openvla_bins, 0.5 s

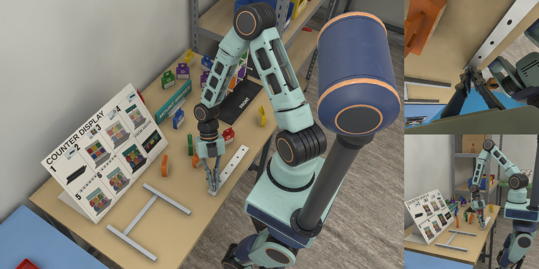R 41 178 1335, 9 92 38, 98 -15 13, 6. Base. Camera 2018, 0 -62 -79

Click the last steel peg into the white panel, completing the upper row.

144 56 113 119 125 165 0 128 128 128
